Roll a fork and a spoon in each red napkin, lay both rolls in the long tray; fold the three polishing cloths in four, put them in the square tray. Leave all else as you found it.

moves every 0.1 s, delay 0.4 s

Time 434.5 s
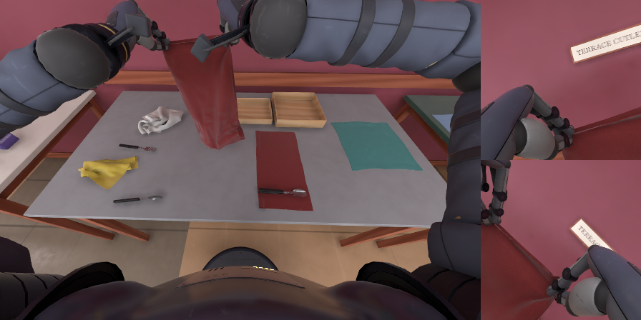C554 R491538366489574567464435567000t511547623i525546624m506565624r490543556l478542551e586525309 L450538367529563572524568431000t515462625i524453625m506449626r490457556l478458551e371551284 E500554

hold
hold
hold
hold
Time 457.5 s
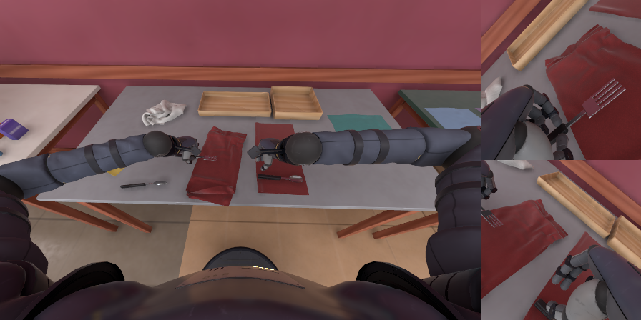C554 R517616330486599497483500598023t515528624i524566626m506566625r490540566l479539559e608561299 L451634349500600499477499403003t518467606i518441607m506456564r490458557l478459552e375572284 E500554

R510499501500502500500 L521519487
R507499501500502500500 L513518492
R505499501 L504514497
R502499500500501500500
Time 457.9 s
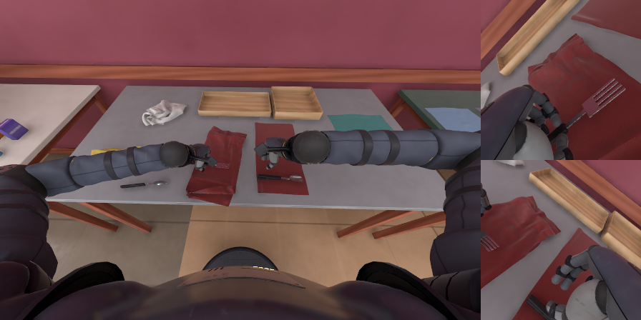C554 R521615331486599498486500599023t515528624i524566626m506566625r490540566l479539559e612560296 L464637342500600500476500403003t518467606i518441607m506456564r490458557l478459552e381577289 E500554

L499502500
R500500500
hold
hold
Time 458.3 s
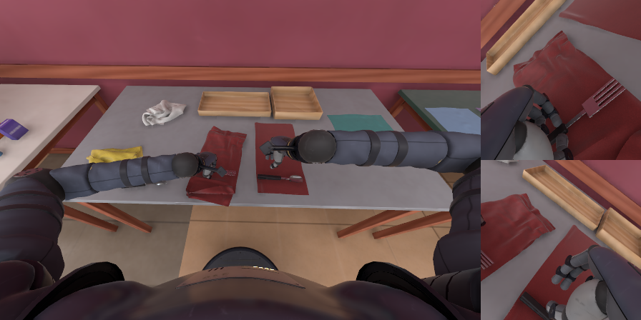C554 R524614331486599498489500599023t515528624i524566626m506566625r490540566l479539559e614560293 L468644339500600499476499403003t518467606i518441607m506456564r490458557l478459552e385583291 E500554

L500500501
L500501503500501500500
L501502504
L501504504
L501505503
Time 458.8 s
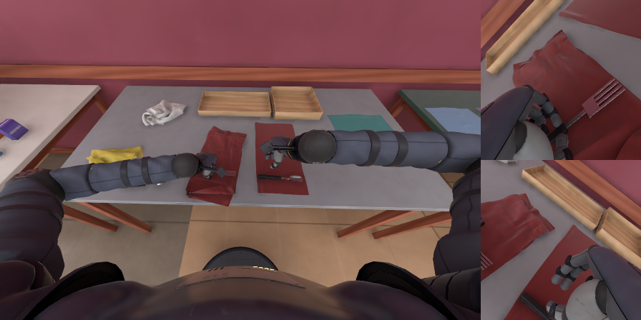C554 R524614331486599498489500599023t515528624i524566626m506566625r490540566l479539559e614560293 L468645339500600499476499403003t518467606i518441607m506456564r490458557l478459552e385584290 E500554

L500504501
L500502500
hold
hold
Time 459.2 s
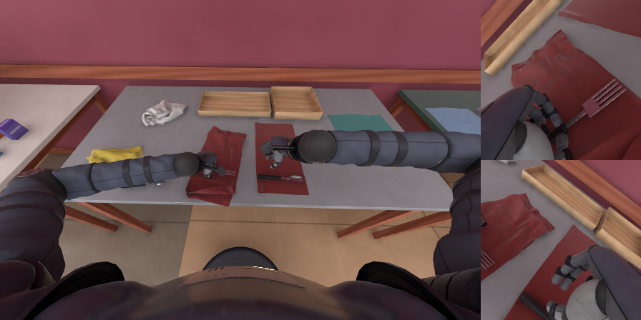C554 R524614331486599498489500599023t515528624i524566626m506566625r490540566l479539559e614560293 L468646341500600499475499403003t518467606i518441607m506456564r490458557l478459552e386584291 E500554

Li501504498
Lt500499499i500502499
L500500500t500501500i500499500
Lt500502500i500498500
Lt500504501i500497500
Lt500504500i500496500
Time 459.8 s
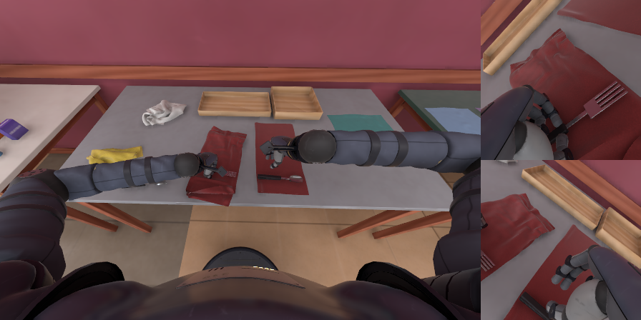C554 R524614331486599498489500599023t515528624i524566626m506566625r490540566l479539559e614560293 L468647341500600499475499403003t518467606i518441607m506456564r490458557l478459552e386585291 E500554

Lt500508500i499491500m500501503r500500502l500500502
Lm500501506r500501504l501502503
Lt499504500i499495500m500500506l501502503
Lm500500506l500501502
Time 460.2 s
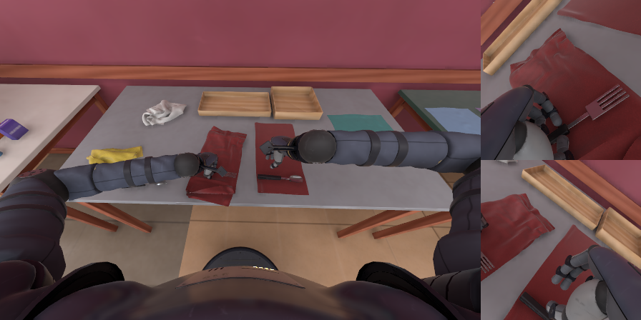C554 R524614331486599498489500599023t515528624i524566626m506566625r490540566l479539559e614560294 L468647341500600499475499403008t517470607i518439607m506456564r490458557l478459552e386585291 E500554

Lr500500502l500500502
hold
Lm500500501r500500502l500500502
Lr500500502
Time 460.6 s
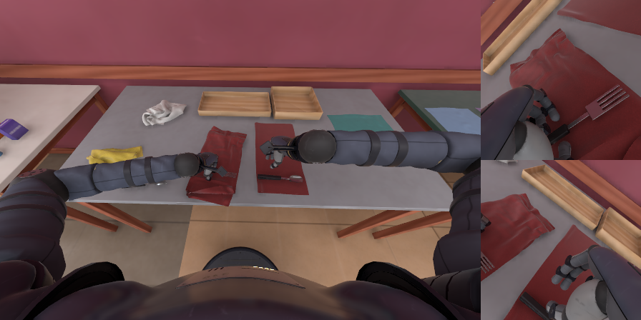C554 R524614331486599498489500599023t515528624i524566626m506566625r490540566l479539559e614560294 L468647341500600499475499403018t517477606i517430607m506456571r490459561l479461555e386585291 E500554

Lr500500502l500500502
Lr500500502
Ll501500501
Lr500501501
Lr500501501
hold
L500494500
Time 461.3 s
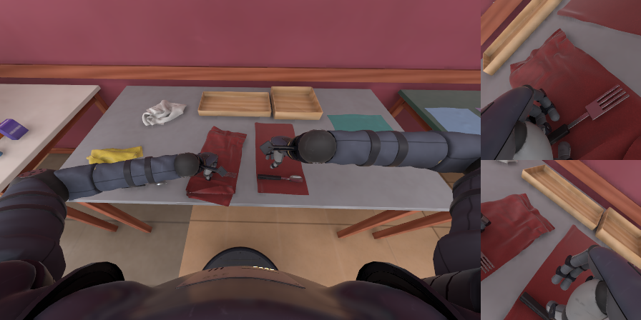C554 R524614331486599498489500599023t515528624i524566626m506566625r490540566l479539559e614560294 L468647341500600499475499403018t517477606i517430607m506457574r490459565l479461559e386585291 E500554

L500484500e498490504
L496475500
L490470498500499500500
L480474497500497500500
L470484495500495500500
L464490495500494500500
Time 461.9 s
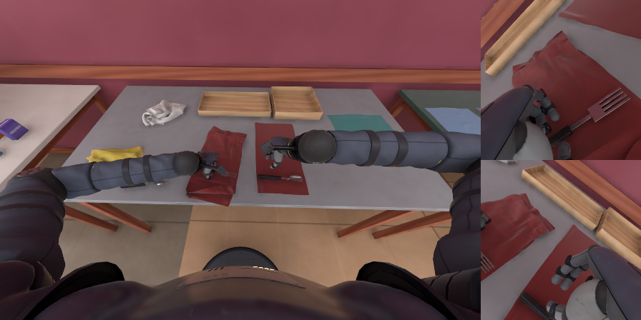C554 R524614331486599498489500599023t515528624i524566626m506566625r490540566l479539559e614560293 L468644341500600499475500403018t517477606i517430607m506457574r490460566l479461559e386583292 E500554

L463491495500494500500
L463492494500495500500e479482474
L463493493499495501500
L463496492499494500500
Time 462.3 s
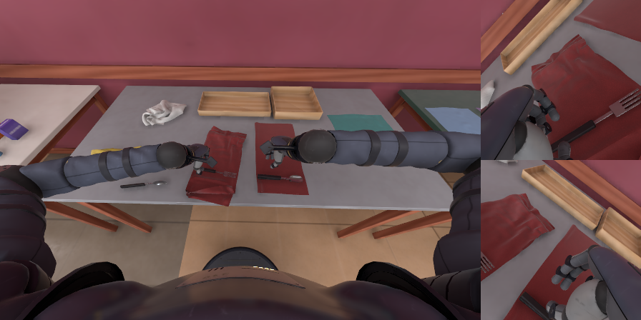C554 R524614331486599498489500599023t515528624i524566626m506566625r490540566l479539559e614560293 L460633340500600500480500402018t517477606i517430607m506457574r490460566l479461559e378576287 E500554

L463499491500494500500
L463501490500495500500
L463501490500495500500
L463501490500495500500
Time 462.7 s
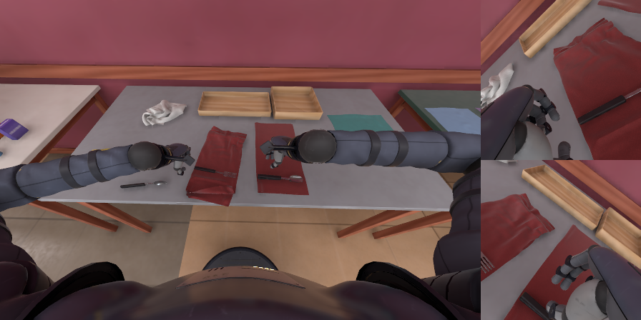C554 R524614331486599498489500599023t515528624i524566626m506566625r490540566l479539559e614560293 L443629337500600500488500401018t517477606i517430607m506457574r490460566l479461559e369569275 E500554

L463501490500495500500
L463501490500494500500
L463501490500494501500
L464504490500495501500
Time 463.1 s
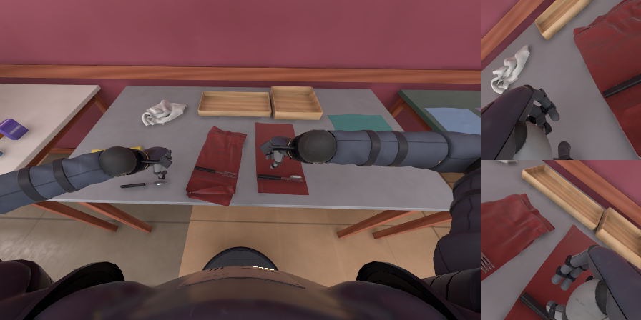C554 R525614331486599498489500599023t515528624i524566626m506566625r490540566l479539559e614560293 L426630333500600500497500400018t517477606i517430607m506457574r490460566l479461559e362563261 E500554

L467510490500496500500
L476514493500497500500
L487515496
L496511498
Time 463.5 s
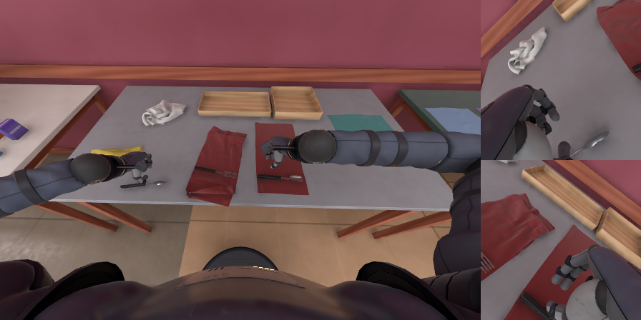C554 R525614331486599498489500599023t515528624i524566626m506566625r490540566l479539559e614560294 L410630329500600500505500400018t517477606i517430607m506457574r490460566l479461559e359556247 E500554

hold
L500500500
hold
hold
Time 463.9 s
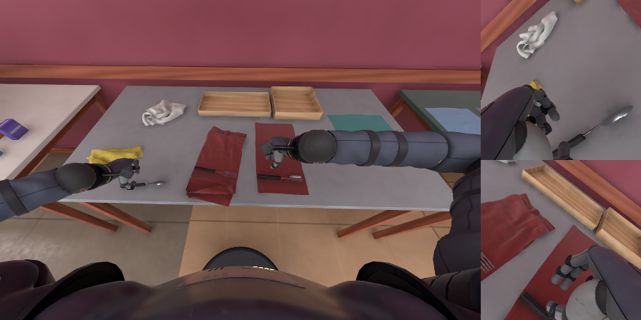C554 R525614331486599498489500599023t515528624i524566626m506566625r490540566l479539559e614560294 L399635325500600500509500400018t517477606i517430607m506457574r490460566l479461559e358553242 E500554

L500502500
L500504501
L501507501
L501509501
L501510501
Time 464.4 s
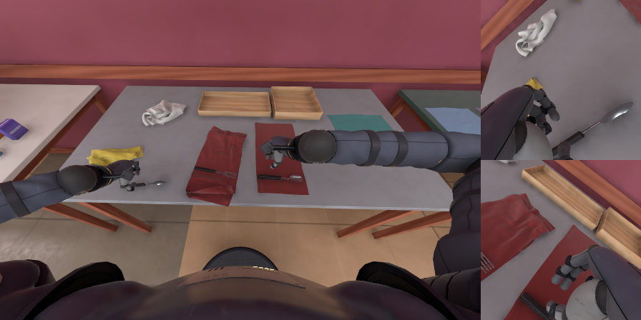C554 R524614331486599498489500599023t515528624i524566626m506566625r490540566l479539559e614560294 L399636325500600500510500400018t517477606i517430607m506457574r490460566l479461559e358553242 E500554

L501510501
L501510501
L501510501
L501509503
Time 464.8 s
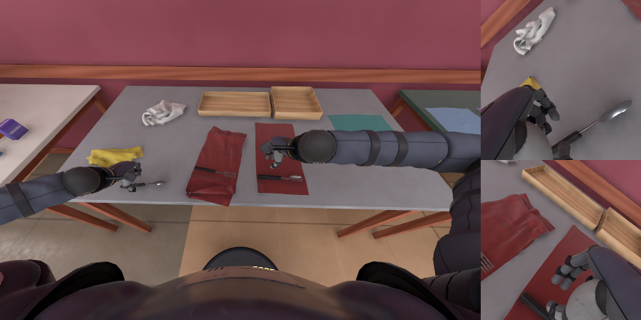C554 R524614331486599498489500599023t515528624i524566626m506566625r490540566l479539559e614560294 L399639326500600500510500400018t517477606i517430607m506457574r490460566l479461559e358554243 E500554

L500508504
L499507505
L499504508
L499501508
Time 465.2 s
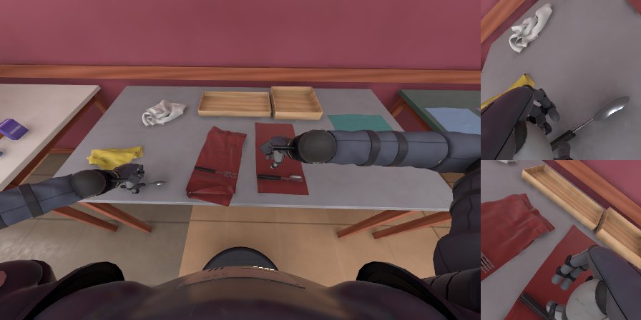C554 R524614331486599498489500599023t515528624i524566626m506566625r490540566l479539559e614560294 L399644326500600500509500400018t517477606i517430607m506457574r490460566l479461559e359556246 E500554

L499500506
L500500503
hold
hold
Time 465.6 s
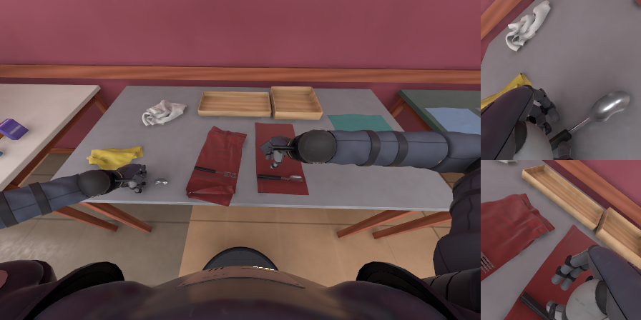C554 R524614331486599498489500599023t515528624i524566626m506566625r490540566l479539559e614560294 L399647329500600500509500400018t517477606i517430607m506457574r490460566l479461559e359559248 E500554

L500500500
L500501499
L501503498
L502503497
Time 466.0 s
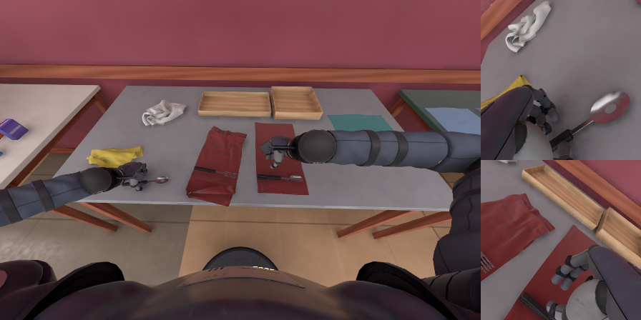C554 R524614331486599498489500599023t515528624i524566626m506566625r490540566l479539559e614560294 L399647330500600500510500400018t517477606i517430607m506457574r490460566l479461559e359559249 E500554

L502503496
hold
hold
Li500500501
hold
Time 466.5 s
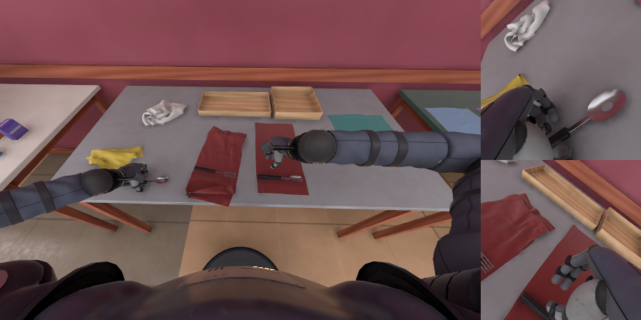C554 R524614331486599498489500599023t515528624i524566626m506566625r490540566l479539559e614560294 L400648330500600500510500400018t517477606i517430607m506457574r490460566l479461559e359560249 E500554

Lt501496500i500503501
Lt501495500i500504501
Li501505500
Li500505500
Lt500498500i500505500
Li500504501
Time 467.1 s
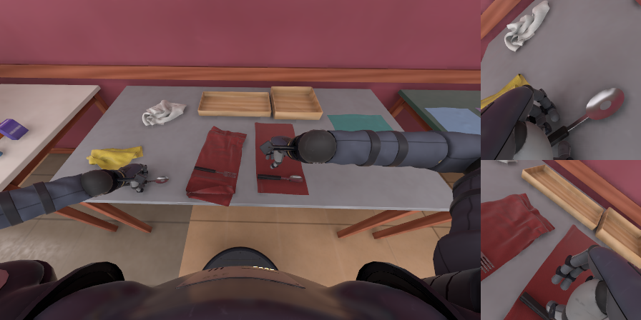C554 R524614331486599498489500599023t515528624i524566626m506566625r490540566l479539559e614560294 L400648329500600500509500400015t517475606i517432607m506457574r490460566l479461559e359560249 E500554

Lt500497500i500504501
Lt500497500i500504501
Lt500496500i500505500
Lt500496500i500505500
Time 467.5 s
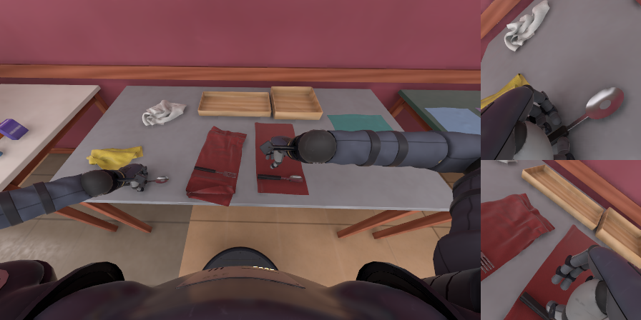C554 R524614331486599498489500599023t515528624i524566626m506566625r490540566l479539559e614560294 L400648329500600500509500400009t517471606i518438607m506457574r490460566l479461559e359560249 E500554

Lt500500499i500501499
Lt501498498i501503498m500500498r500500498l500500499
Lt501497498m500500497r500500497l500500497
Li501504499m500500497r500500497
Lt500497499m500500497r500500497l501500498
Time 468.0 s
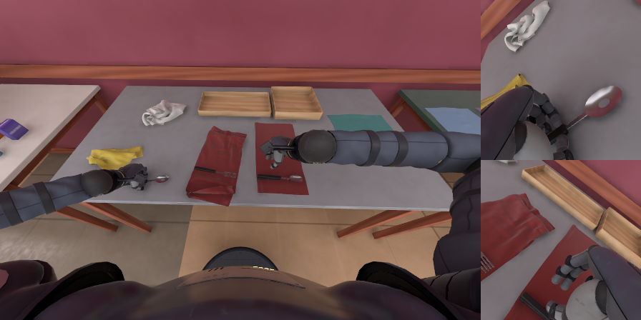C554 R524614331486599498489500599023t515528624i524566626m506566625r490540566l479539559e614560294 L400648329500600500510500400003t517468607i518442608m506457574r490460566l479461559e359559249 E500554

Li500504499m500500497r500500497l501499498
Lm500500497l501499498
Lm500500497r500500497l500500498
Lt500497498m500500497r500499498l500500498
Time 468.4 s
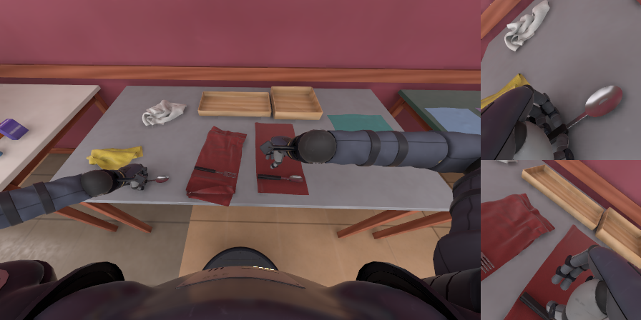C554 R524614331486599498489500599023t515528624i524566626m506566625r490540566l479539559e614560294 L400648329500600500510500400003t518467606i519442607m506457571r490460563l479461557e359559249 E500554

L500501500
L500499500
L500497500m500499499r500499499l500499499
L500494501
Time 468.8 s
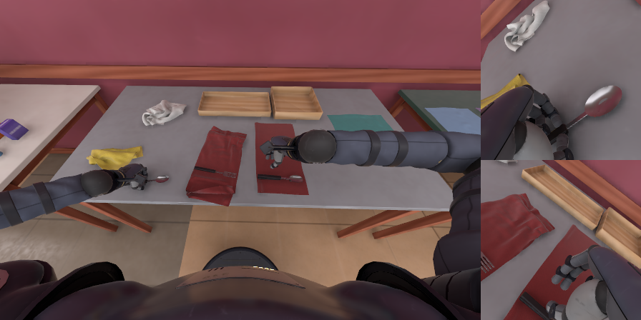C554 R524614331486599498489500599023t515528624i524566626m506566625r490540566l479539559e614560294 L400648329500600500509500400003t518467606i518442608m506456567r490460560l479460554e359559249 E500554

L500492500
L500492500
L500492500
L500492500
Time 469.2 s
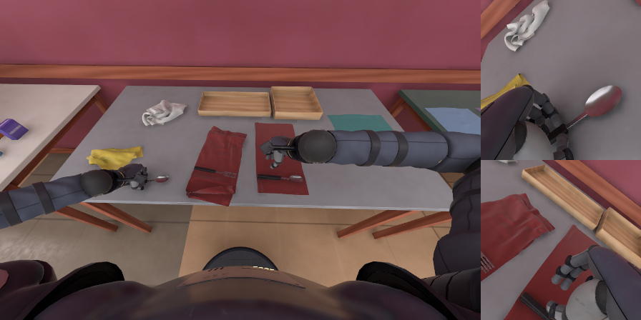C554 R524614331486599498489500599023t515528624i524566626m506566625r490540566l479539559e614560293 L400648329500600500510500400003t518467606i518442608m506456565r490459559l479459553e359559249 E500554

L500492500
L500494500
L500496500
hold
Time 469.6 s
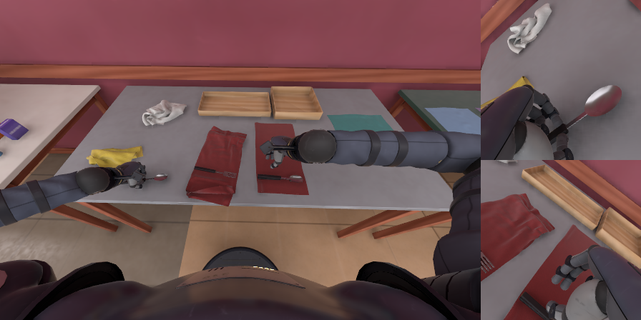C554 R524614331486599498489500599023t515528624i524566626m506566625r490540566l479539559e614560294 L400644329500600500510500400003t518467606i518442608m506455565r490458558l478459552e359558248 E500554

L500499500
hold
hold
L508495502
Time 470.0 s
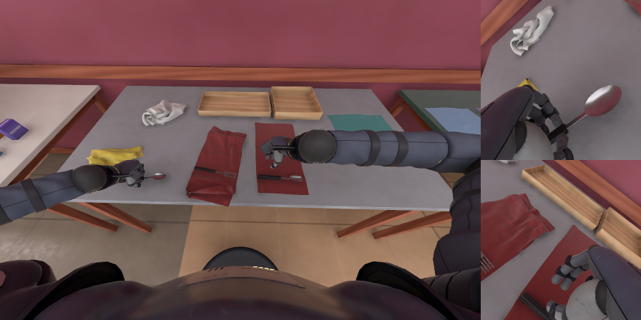C554 R524614331486599498489500599023t515528624i524566626m506566625r490540566l479539559e614560294 L400642329500600500510500400003t518467606i518442608m506455565r490458558l478459552e359557247 E500554

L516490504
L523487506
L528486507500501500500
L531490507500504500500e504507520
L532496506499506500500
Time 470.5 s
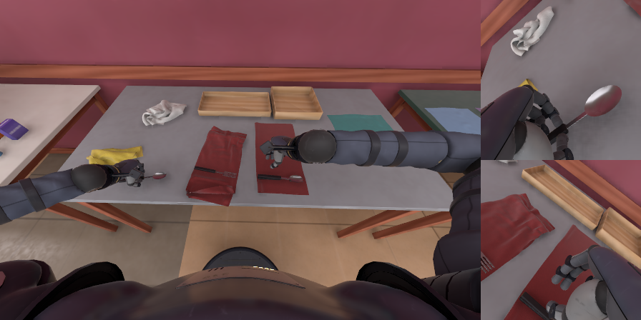C554 R525614331486599498489500599023t515528624i524566626m506566625r490540566l479539559e614560294 L401641329500600500510500400003t518467606i518442608m506455565r490458558l478459552e359557247 E500554

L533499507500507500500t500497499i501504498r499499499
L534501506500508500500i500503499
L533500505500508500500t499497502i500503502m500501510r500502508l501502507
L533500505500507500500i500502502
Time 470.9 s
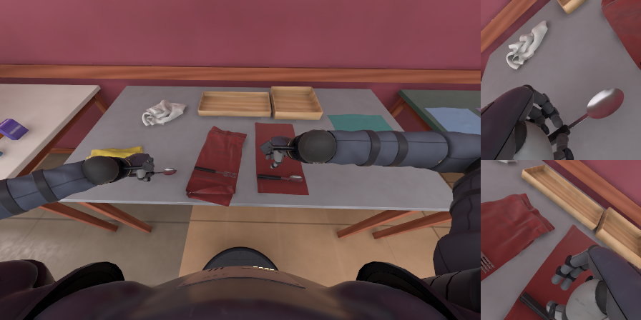C554 R524614331486599498489500599023t515528624i524566626m506566625r490540566l479539559e614560294 L413636332500600500507500400001t518466605i519444607m506455565r490458558l478459552e360560254 E500554

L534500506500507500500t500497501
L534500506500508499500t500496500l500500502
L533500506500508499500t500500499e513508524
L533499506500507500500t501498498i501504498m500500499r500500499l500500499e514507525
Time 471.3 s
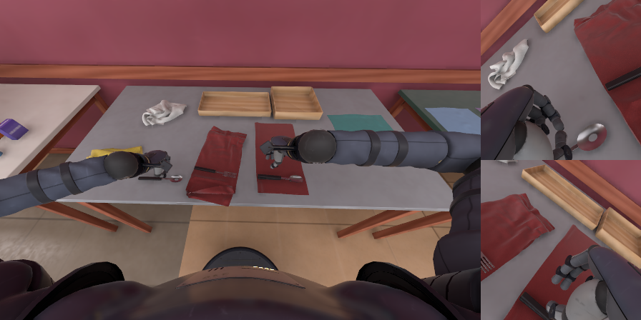C554 R524614331486599498489500599023t515528624i524566626m506566625r490540566l479539559e614560293 L427635335500600500495500400000t518462605i519448607m507456567r490459559l479460554e363565264 E500554

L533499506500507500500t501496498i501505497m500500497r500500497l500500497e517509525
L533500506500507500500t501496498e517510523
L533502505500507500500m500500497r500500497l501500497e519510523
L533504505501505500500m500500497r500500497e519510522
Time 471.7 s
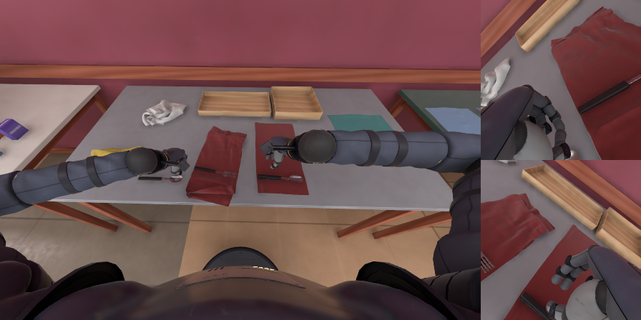C554 R524614331486599498489500599023t515528624i524566626m506566625r490540566l479539559e614560294 L443635337500600499484499401000t517460607i519448608m507457574r490460566l479461559e369570274 E500554

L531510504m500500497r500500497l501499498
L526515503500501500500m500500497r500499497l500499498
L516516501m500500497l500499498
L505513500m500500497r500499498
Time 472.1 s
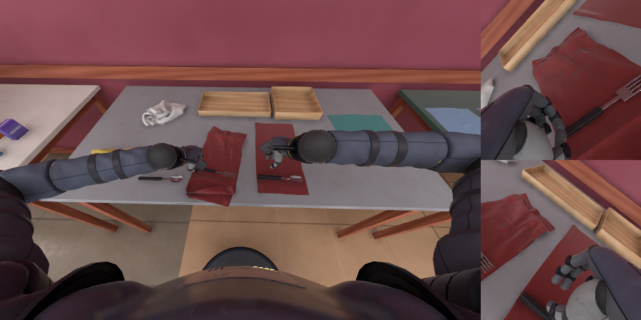C554 R524614331486599498489500599023t515528624i524566626m506566625r490540566l479539559e614560294 L457636340500600499473499404000t518460606i519449607m507457571r490460563l479461556e377575285 E500554

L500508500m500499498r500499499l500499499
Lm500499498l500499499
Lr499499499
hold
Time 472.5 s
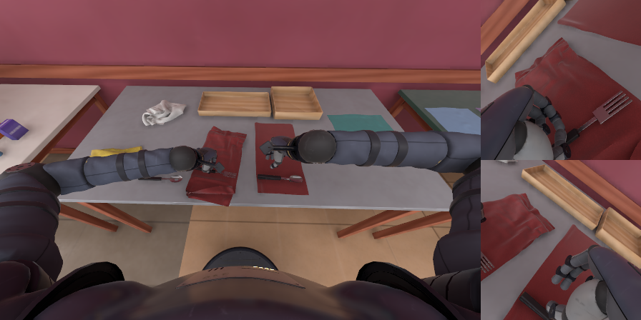C554 R524614331486599498489500599023t515528624i524566626m506566625r490540566l479539559e614560293 L468641341500600499470499404000t518460606i519449607m507456567r490460559l479460554e385580292 E500554

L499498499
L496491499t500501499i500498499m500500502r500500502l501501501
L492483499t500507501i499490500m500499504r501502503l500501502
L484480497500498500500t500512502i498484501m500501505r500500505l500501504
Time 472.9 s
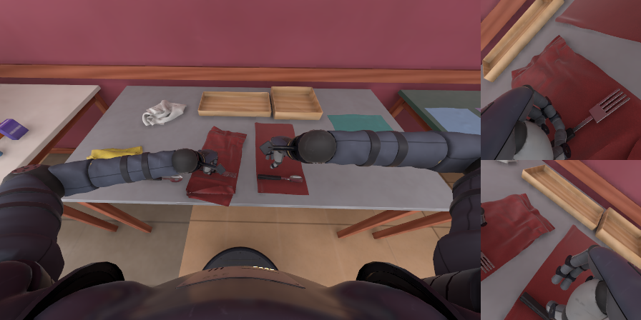C554 R524614331486599498489500599023t515528624i524566626m506566625r490540566l479539559e614560294 L469643341500600499471499404000t518460606i519449607m507455564r490459558l479459552e385582292 E500554

L477480496500497500500t500512501m499501504r500501504l500501503
L471488495500495500500m499500505e480486482
L466496494500494500500t500503499m500500505r500500502l500500502e479487478
L464500493500493500500r500500502l500500502e480488475
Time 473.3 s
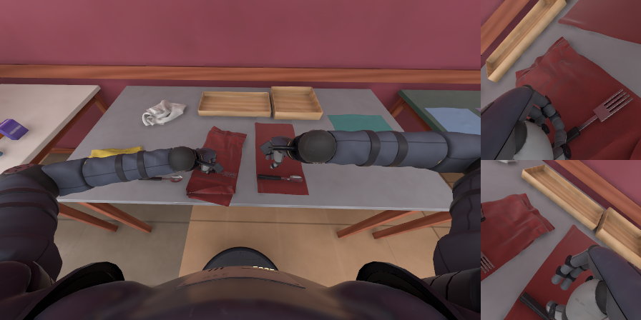C554 R524614331486599498489500599023t515528624i524566626m506566625r490540566l479539559e614560293 L467640341500600500471500404000t518462606i519446607m507455566r490459559l479459553e383579291 E500554

L465500493499493500500r500500502
L464500494499493500500r500500502l500500501
L464500494500493500500
L465500494500493500500l501500501
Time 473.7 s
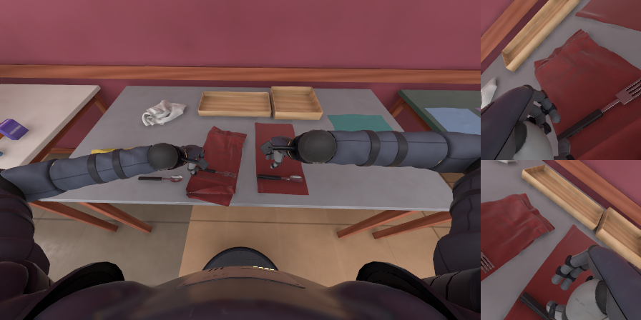C554 R524614331486599498489500599023t515528624i524566626m506566625r490540566l479539559e614560294 L454634339500600500478500403014t517474606i517433608m506456573r490460563l478460557e375573283 E500554

L465500494500493500500
L464500494500493500500l501501501
L465502493500493500500
L469510494500494500500
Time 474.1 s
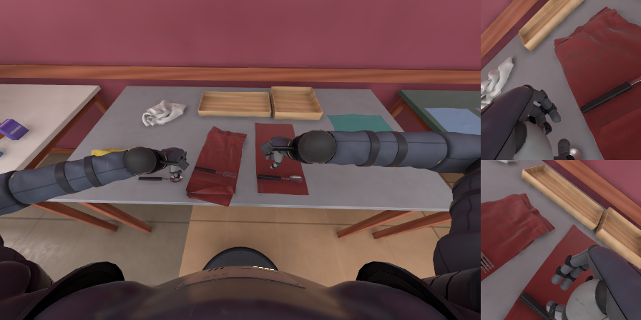C554 R524615331486599498489500599023t515528624i524566626m506566625r490540566l479539559e614560293 L438634336500600499489499401014t518474606i517433608m507456574r490460566l478460559e367569271 E500554

L474518495
L483519497500499501500
L490514499
L497507499500500500500
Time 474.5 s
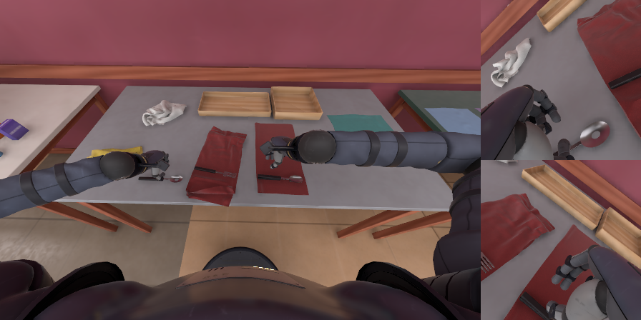C554 R524615331486599498489500599023t515528624i524566626m506566625r490540566l479539559e614560293 L422635333500600499499499400014t518474606i517433608m507456574r490460566l479461560e362563259 E500554

L499502499
hold
hold
L500503501500502500500
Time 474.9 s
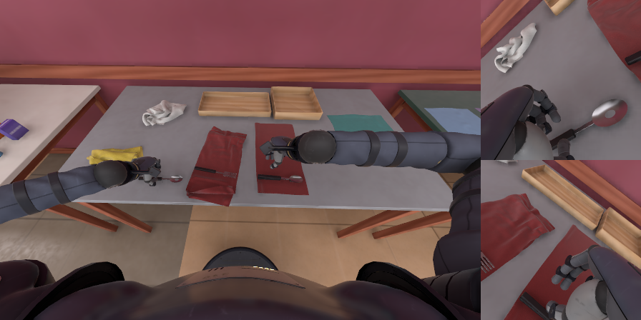C554 R525615331486599498489500599023t515528624i524566626m506566625r490540566l479539559e614560293 L414642332500600500502500400014t518474606i517433608m507456574r490460566l479461560e361563255 E500554

L501508502500504500500
L501512502500504500500
L500513502500504500500
L500510501
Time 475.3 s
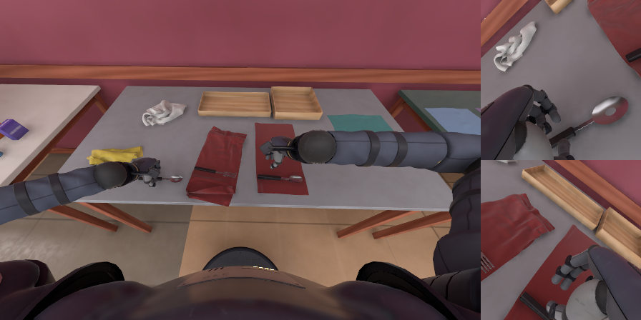C554 R524615331486599498489500599023t515528624i524566626m506566625r490540566l479539559e614560294 L414643332500600500502500400014t518474606i517433608m507456574r490460566l479461560e361563255 E500554

L500507500
hold
Li500499500
hold
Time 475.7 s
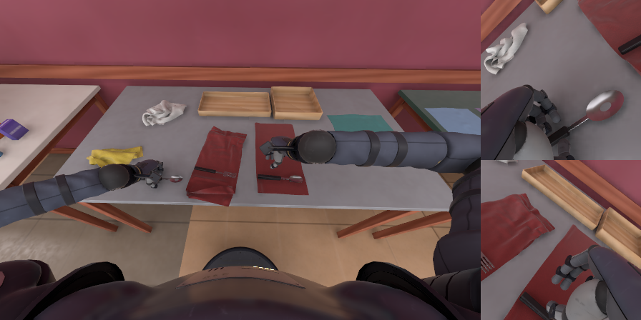C554 R524615331486599498489500599023t515528624i524566626m506566625r490540566l479539559e614560293 L414648333500600499496499400014t518474606i517433608m507456574r490460566l479461560e361564256 E500554

hold
Lt500496500i500503501
Li500504501
Lt500496500
Li500504501
Lt500498501i500504501
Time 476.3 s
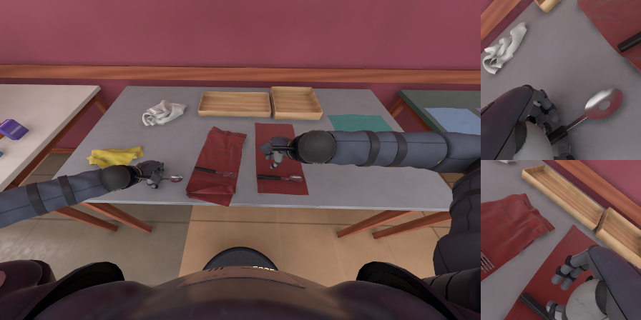C554 R524615331486599498489500599023t515528624i524566626m506566625r490540566l479539559e614560294 L414649333500600500496500400014t518474606i518433607m507456574r490460566l479461560e361565257 E500554

L500502499t500498501i501504501
Lt500497500i501504500
Lt500497500i500505501
Lt500501499i499500500
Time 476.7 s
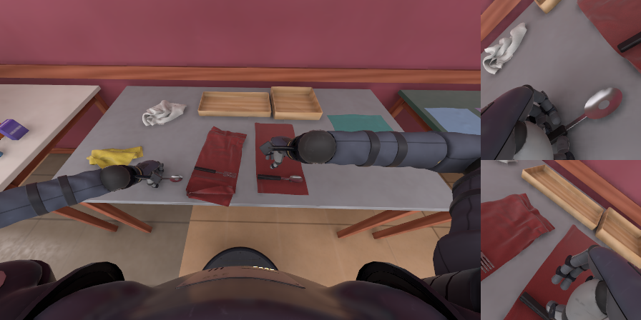C554 R524615331486599498489500599023t515528624i524566626m506566625r490540566l479539559e614560294 L414649333500600500496500400008t518470606i518437607m507456574r490460566l479461560e361565257 E500554

Lt500499499i500502499m500500498r500500498l500500499
Lt501497498m500500497r500500497l500500497
Li501503499m500500497r500500497
Lt500497499m500500497r500500497l501500497
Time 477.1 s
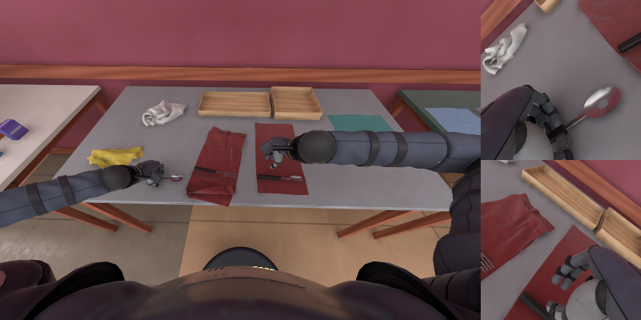C554 R524615332486599498489500599023t515528624i524566626m506566625r490540566l479539559e614560294 L414648333500600500496500400004t517468607i518442608m507456574r490460566l479461560e361565257 E500554

Li501504499m500500497r500500497
Li500504499m500500497r500500497l501499498
Lm500500497r500500497l500500498
L500499499
L500495499m500500497r500499498l500499498
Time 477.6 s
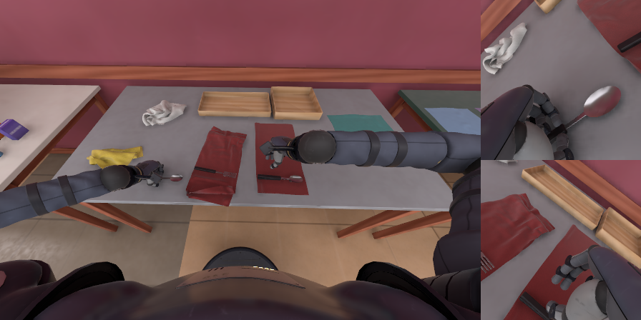C554 R524615331486599498489500599023t515528624i524566626m506566625r490540566l479539559e614560294 L414649333500600500496500400003t518467606i519441607m507456571r490460563l479461557e361565257 E500554

L500492500
L500492500
L500492500r499499499l500499499
L500492500
